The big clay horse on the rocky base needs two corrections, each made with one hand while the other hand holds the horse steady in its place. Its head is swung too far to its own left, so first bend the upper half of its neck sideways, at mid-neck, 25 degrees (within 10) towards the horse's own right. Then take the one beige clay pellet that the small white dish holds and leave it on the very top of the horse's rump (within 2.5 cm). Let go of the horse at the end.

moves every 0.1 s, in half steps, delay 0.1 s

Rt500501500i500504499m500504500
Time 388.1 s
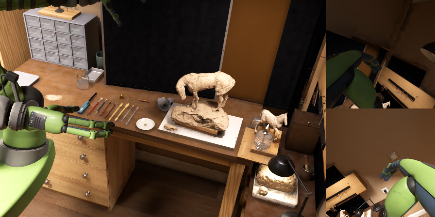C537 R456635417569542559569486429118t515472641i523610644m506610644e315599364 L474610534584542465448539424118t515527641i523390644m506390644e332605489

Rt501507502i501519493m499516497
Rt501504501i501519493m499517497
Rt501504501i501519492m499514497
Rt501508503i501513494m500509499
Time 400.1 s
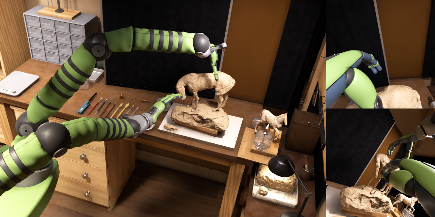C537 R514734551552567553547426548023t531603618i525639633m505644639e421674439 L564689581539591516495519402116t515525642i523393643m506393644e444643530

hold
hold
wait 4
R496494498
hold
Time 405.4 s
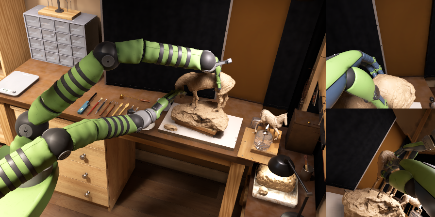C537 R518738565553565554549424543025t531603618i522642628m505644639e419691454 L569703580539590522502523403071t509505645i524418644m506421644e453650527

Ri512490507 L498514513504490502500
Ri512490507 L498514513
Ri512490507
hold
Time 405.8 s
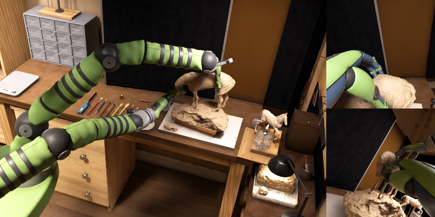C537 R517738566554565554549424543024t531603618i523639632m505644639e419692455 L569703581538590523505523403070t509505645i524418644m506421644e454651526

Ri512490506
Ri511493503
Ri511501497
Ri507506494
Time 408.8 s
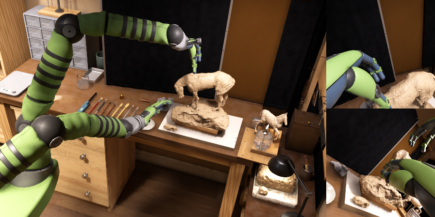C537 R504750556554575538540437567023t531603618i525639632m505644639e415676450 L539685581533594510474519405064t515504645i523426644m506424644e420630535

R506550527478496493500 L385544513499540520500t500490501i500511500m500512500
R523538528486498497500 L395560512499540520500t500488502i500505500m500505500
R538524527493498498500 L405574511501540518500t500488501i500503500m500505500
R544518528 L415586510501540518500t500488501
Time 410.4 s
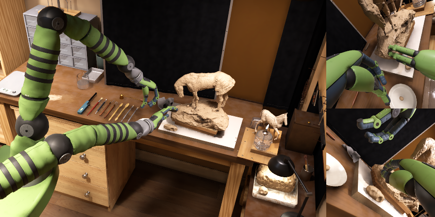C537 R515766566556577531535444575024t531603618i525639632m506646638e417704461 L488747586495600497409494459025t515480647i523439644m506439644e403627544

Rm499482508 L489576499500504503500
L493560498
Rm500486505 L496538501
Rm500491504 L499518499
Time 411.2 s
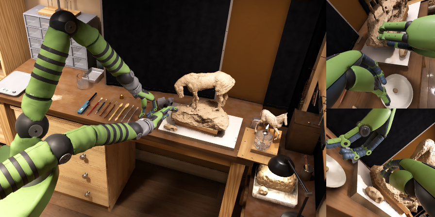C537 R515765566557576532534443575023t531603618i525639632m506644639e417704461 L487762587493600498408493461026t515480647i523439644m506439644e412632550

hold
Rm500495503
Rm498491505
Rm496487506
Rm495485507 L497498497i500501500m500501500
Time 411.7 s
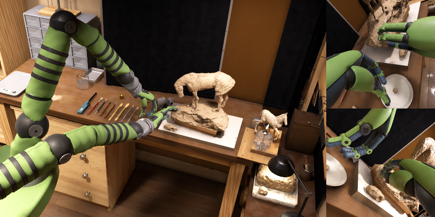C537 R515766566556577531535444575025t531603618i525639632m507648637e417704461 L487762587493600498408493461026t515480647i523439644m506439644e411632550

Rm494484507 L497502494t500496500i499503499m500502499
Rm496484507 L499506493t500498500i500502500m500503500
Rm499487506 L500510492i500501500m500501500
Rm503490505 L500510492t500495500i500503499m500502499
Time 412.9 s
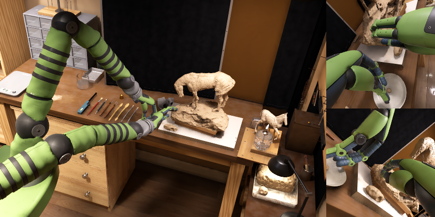C537 R515766566556577531535444575025t531603618i525639632m509648637e417704461 L487766584493600498408493461018t515476647i523443644m506442644e412634553

Rm489490504 L499508496
Rm492487506 L499510496
Rm499486507 L499510499
Rm506487508 L499510499
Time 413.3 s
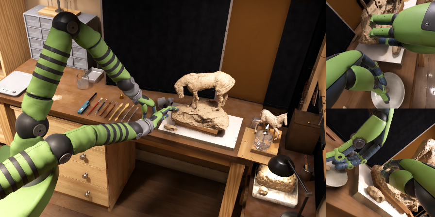C537 R514766566556577531534444576023t531603618i525639632m498644638e417704461 L487768583493600498408493461018t515476647i523443644m506442644e412635555

Rm512489507 L499510499
Rm513492506 L499510499
Rm513493504 L499510499
Rm509494503 L499510499
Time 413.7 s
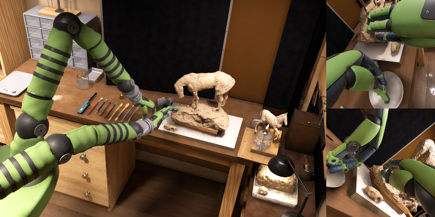C537 R515765566557576532534443575023t531603618i525639632m508643640e417704461 L487770583493600498408493461018t515476647i523443644m506442644e413637557

R499496499500500500500m502493502 L497496500
R499496499m493495501 L496496498i500498501
Rm486497500 Lt500499500
Rm487499498
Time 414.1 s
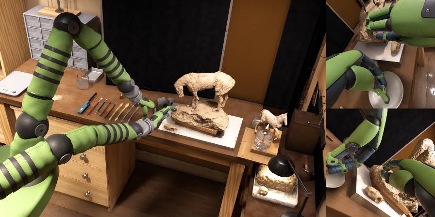C537 R515765566557576532534443574022t531603618i526639632m513642640e417704461 L488770583493600498408493461018t515476647i523443644m506442644e413637557

Rm486501498 Li501499500
Rm491503498 Li501499500
Rm499505500
Rm511502502 Lt500497500i500502500m500503500
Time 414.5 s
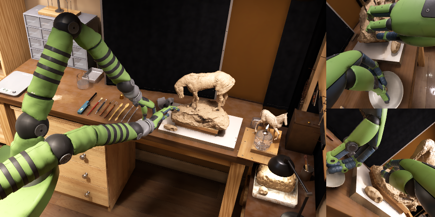C537 R515765566557576532534443575023t531603618i525639632m495643637e417704461 L487770583493600498408493461018t515475647i523443644m506442644e413637557

R497504497497500503500m511500502 L499504499t500495500i500505500m500505500
R497510497496502504500m507498501 L499508499m500506500
R497512497m503497501 Lt500495499i500505500
Rm503494502 Lt500498500i499500500m500501499
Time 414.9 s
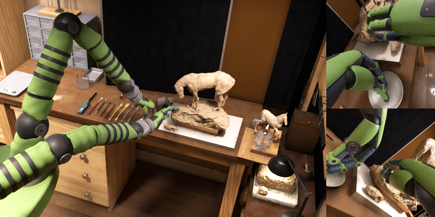C537 R515765566556577531535444575025t531603618i525639632m505648638e417704461 L488771583493600498408493461011t515473646i523447643m506447644e413637557

Rm503491504 Lt500493500i499502499m500501499
R497506497496500501500m502487506 Lt500493500i499503499m500502499
Rm501483508
Rm500481509 L497504500
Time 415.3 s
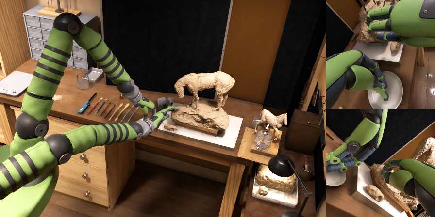C537 R515766566556577531536444575025t531603618i525639632m507648636e416705461 L488771583493600498408493461006t515470646i523449642m506449643e413637557

Rm499482509
Rm499483508
Rm500485508
Rm501486508
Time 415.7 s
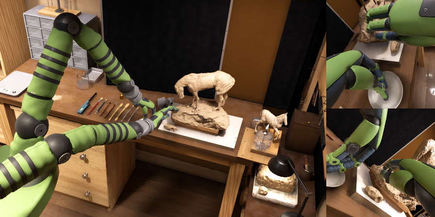C537 R515765566557576531535444575023t531603618i525639632m504643639e416704461 L488771583493600498408493461005t515470646i523450643m506450643e413637557

Rm503488507
Rm504489506
Rm505490505
Rm504491504
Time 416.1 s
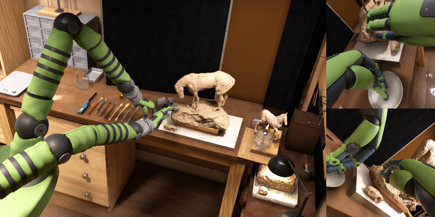C537 R515765566557576531534443575023t531603618i525639632m506644640e416704461 L488771583493600498408493461005t515470646i523450643m506450643e413637557

Rm503491503
Rm502493502
Rm500493502 L497502500
R496510496496500504500m499491504 L497496500
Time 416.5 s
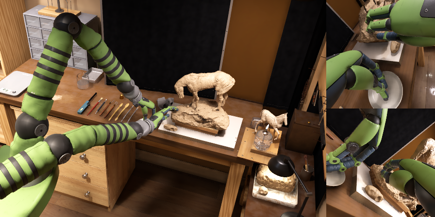C537 R515765566557576531535444575024t531603618i525639632m507646637e416704461 L488771583493600497408493461005t515470646i523450643m506450643e413637557

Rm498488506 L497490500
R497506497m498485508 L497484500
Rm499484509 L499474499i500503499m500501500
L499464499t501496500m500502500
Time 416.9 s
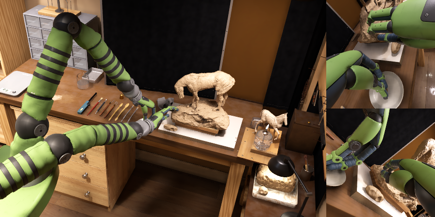C537 R515765566557576531535444575023t531603618i525639632m504645638e416704461 L487770583493600497408493461001t515467646i523450643m506450643e413637556

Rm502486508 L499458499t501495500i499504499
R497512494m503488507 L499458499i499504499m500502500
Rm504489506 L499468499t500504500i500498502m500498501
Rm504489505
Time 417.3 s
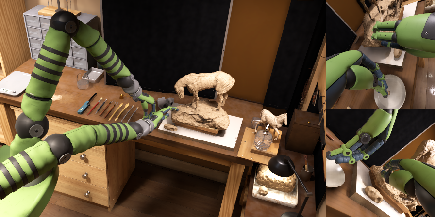C537 R515765566557576531534443575023t531603618i525639632m505644640e417704461 L487763583493600498408493461000t515464646i522452643m506452643e412633550

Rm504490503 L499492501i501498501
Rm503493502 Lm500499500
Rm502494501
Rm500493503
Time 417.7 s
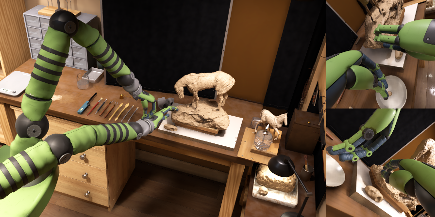C537 R515765566557576531535443575024t531603618i525639632m507645638e417704461 L487762583493600497408493461003t515468646i523450644m506450644e412632548

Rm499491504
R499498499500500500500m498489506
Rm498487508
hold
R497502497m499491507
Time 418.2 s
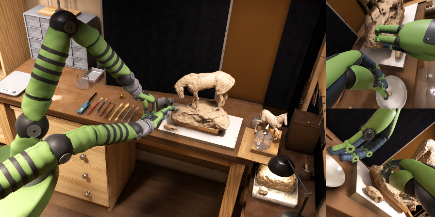C537 R515765566557576532534443574022t531603618i525639632m505642639e417704461 L487762583493600498408493461003t515468646i523450644m506450644e412632548

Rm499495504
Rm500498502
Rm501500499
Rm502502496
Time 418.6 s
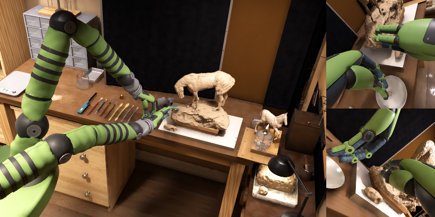C537 R515765566557575532534442574022t531603618i525639632m505642642e417704461 L487762583493600498408493461003t515468646i523450644m506450644e412632548

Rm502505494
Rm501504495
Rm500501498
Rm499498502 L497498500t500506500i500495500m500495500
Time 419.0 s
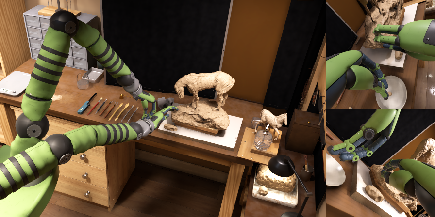C537 R515766566557576531535443575025t531603618i525639632m507648635e417704461 L488762583493600498408493461003t515468646i523450644m506450644e412632548

Rm499497504 L497502500t500507500i500493500m500493500
Rm499496505 L496508498
R497498497m498494506 L496510498t500503500
Rm498492506 L496512498
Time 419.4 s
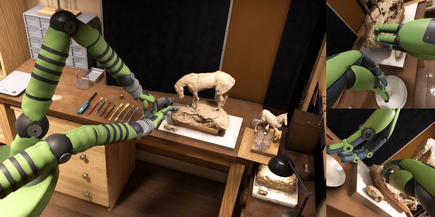C537 R515765566557576531535444575024t531603618i525639632m506646638e416704461 L487762583493600498408493461015t515474646i523443644m506444644e412632549

Rm498491506 L497512500
Rm498490504 L497512500
Rm498493502 L497510500
Rm499498499 L497510497
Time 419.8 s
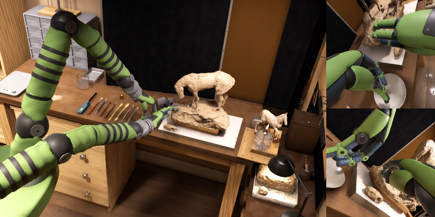C537 R515765566557576532534443575023t531603618i525639632m505643641e417704461 L487765583493600498408493461017t515475646i523443644m506443644e412633552

Rm501500497 L497510497
Rm503501497 L499510499
Rm504501498 L499510499
Rm504501501 L499510499
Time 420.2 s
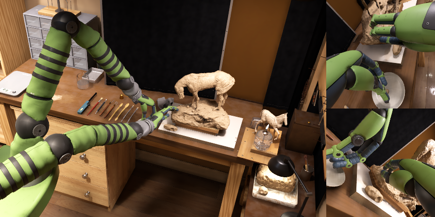C537 R515765566557576532535443575023t531603618i525639632m505644637e417704461 L487767583493600498408493461017t515475646i523443644m506443644e412635554

Rm503498504 L496510498
Rm500493507 L497508500
Rm497493507 L497508500
Rm494491507 L499508499
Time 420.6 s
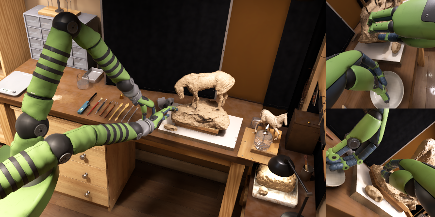C537 R515765566557576531535443575024t531603618i525639632m509646638e417704461 L487769583493600498408493461017t515475646i523443644m506443644e412636556

Rm493491505 L499510499
Rm493493502 L499510499
R499498499500500500500m494500498 L499496499
Rm497505494 L496496498
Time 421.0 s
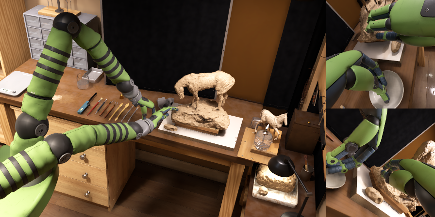C537 R514765566557576532534443575022t531603618i525639632m503642642e417704461 L487771583494600498408493461017t515475646i523444643m506443644e412637558

Rm502506493
Rm507505494
Rm505499501
R497496497m502497504 L499498499
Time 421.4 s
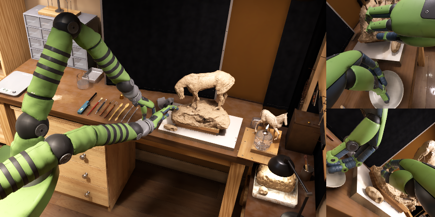C537 R515765566557576532534443575025t531603618i525639632m503648634e417704461 L487770583493600498408493461017t515475646i523443644m506443644e412637557

R497496497 L499500499t500496500i500504500m500504500
R499494499m500498502 L499504499499500499500t500495500i500505500m500505500
R499492499501502499500 L496508498t500495500i500505500m500505500
R499494499 Lt500499500i500501500m500501500
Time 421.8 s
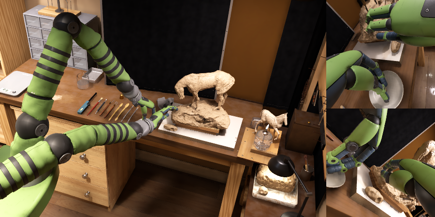C537 R515765566557576532534443575023t531603618i525639632m505645638e417703461 L487771583493600497408493461012t515473646i523446644m506446644e412637557

L496506498t500495500i499502499m500501499
Lt500491500i499504499m500502499
Lt501489500i499505499
Lt501493500i500502500m500501500
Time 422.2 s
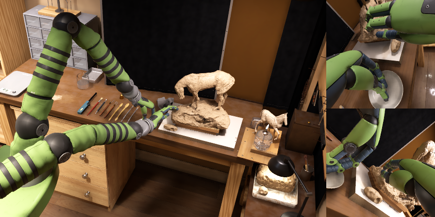C537 R515764566557575532535442574023t531603618i525639632m505645638e416703461 L487771583494600497408493461007t515471646i523450643m506448643e412637558

Lm500501500
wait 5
L499502499
hold
L499500499
L497498500
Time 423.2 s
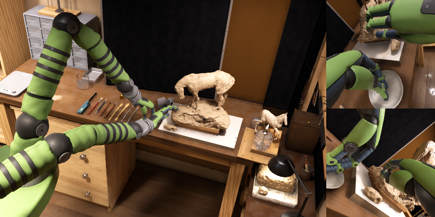C537 R515764566557575532535442574023t531603618i525639632m505645638e416703461 L487771583494600497408493461005t515470646i523451643m506449643e412637558

L497496500
Lt500494500m500502499
L499494499i499503499
L499492499
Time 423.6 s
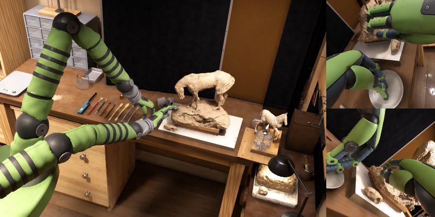C537 R515764566557575532535442574023t531603618i525639632m505645638e416703461 L487771583494600497408493461004t515469646i523450643m506449643e412637558

L499488499t500494500
L499488499t501493500i500504499m500503499
L499490499
Lt501491500i499505498
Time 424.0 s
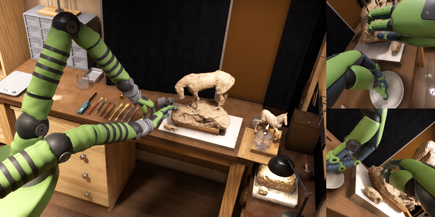C537 R515764566557575532535442574023t531603618i525639632m505645638e416703461 L487769583494600497408493461004t515468646i523451643m506449644e411636557

hold
Lt501492499m500504498
hold
hold
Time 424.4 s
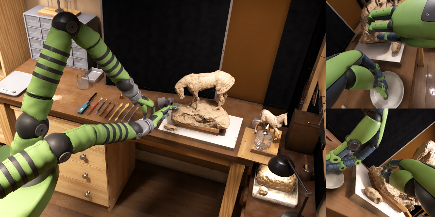C537 R515764566557575532535442574023t531603618i525639632m505645638e416703461 L487769583494600497408493461003t515468646i523452643m506449644e411636556

R499500499 Lt501494500i499503499
R499502499 Lt500496500i500502499m499503499
R497506497 Lt500498500i500501500
R496506498 Lt500498500m500502499
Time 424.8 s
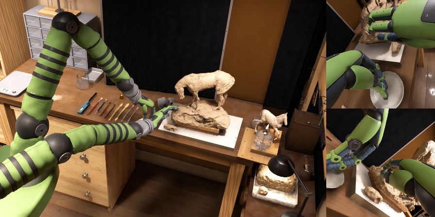C537 R515765566558575532535442574023t531603618i525639632m505645638e416704461 L487769583494600497408493461003t515468646i523452643m506449644e411636556

R496508498 Lt500499500i500499500
R497508500m500499501 Lt500499500i500501500
Rm500497502 Li500500501m500501500
Rm500495504
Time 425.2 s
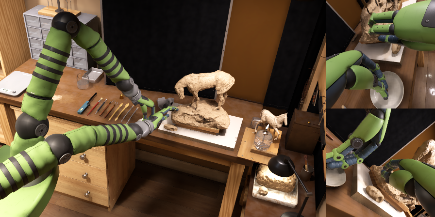C537 R515766566558575532534442574024t531603618i525639632m505647638e416704461 L487769583494600497408493461002t515468646i523452643m506450643e411636556

Rm501492505
Rm501490505
Rm501489505 Li500500499
Rm501488505
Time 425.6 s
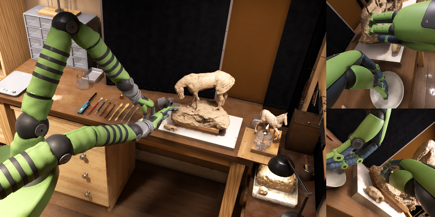C537 R515766566558574533534441574023t531603618i525639632m505645639e417705461 L487769583494600497408493461002t515468646i523452644m506450644e411636556

Rm501489504
Rm501490503
Rm502493503
Rm502495503 L497496500t500499500
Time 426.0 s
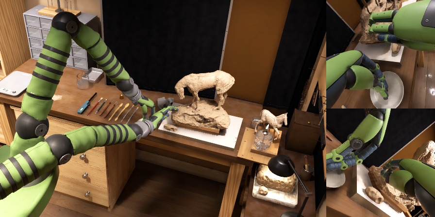C537 R515765567558574533534441573022t531603618i525639632m505641639e417705461 L487769583494600497408493461002t515468646i523451643m506450644e411636556

Rm502498503 Lt500503500i500496500m500497500
Rm502499503 L497494500t500508500i500491500m500492500
Rm502499502 L499494499499500501500t500509501i500490501m500491500
Rm501497502
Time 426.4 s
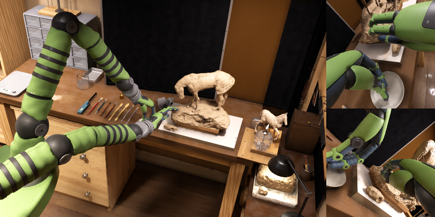C537 R515766566558574533534441573024t531603618i525639632m507646639e417705461 L487769583494600497408493461012t515472646i523445643m506445644e411636556

Rm499494502 L499494499500500503500t500504500
Rm497493502 Li500499500
Rm496494502 L499494499
Rm497492502
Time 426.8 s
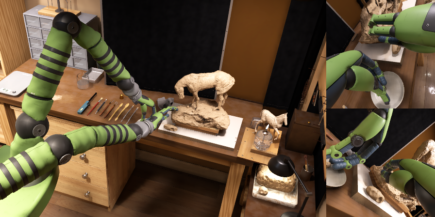C537 R515766566558575533534441574024t531603618i525639632m505645638e417705461 L487768583492600497408492462022t515477647i523441644m506441644e413635554

Rm498492503 L500494500499500501500
Rm501492504
Rm503494505
Rm505495505
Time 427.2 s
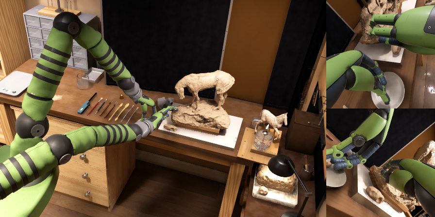C537 R515766567558574533534441574022t531603618i525639632m503643639e417705461 L487768583492600496408491462022t515477647i523441644m506441644e414635553

Rm506496505
Rm506496504
Rm503494503
Rm500494501
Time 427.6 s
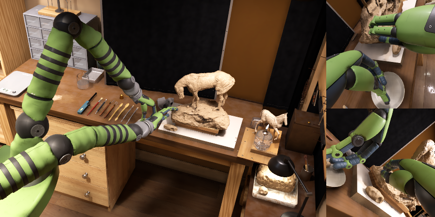C537 R515766566558574533534441573024t531603618i525639632m509646640e417705461 L487768583491600496408491462022t515477647i523441644m506441644e414635553

Rm496498499 Lt500499500i500501500m500501500
Rm493499498 L500498500t500498500i500502499
Rm491496500 L503498503t500495500i500503499m500502499
Rm492494502 L504500504t500498500i500501500m500501500
